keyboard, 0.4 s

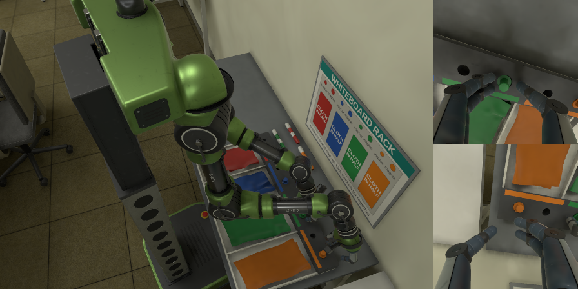R 354 1110 393, 0 100 0, -53 0 85, 29, tips 0 -24 146, 12 23 147, -12 23 146. L 275 1174 569, 0 100 0, 49 0 -87, 35, tips 0 27 146, 12 -26 147, -12 -25 146. Base. Camera 1227, -4 78 62, 100 6 0

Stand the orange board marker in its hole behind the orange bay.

R> x6 thumb 0 4 -2 index 0 -2 -1 middle 0 -2 -1 L> r12
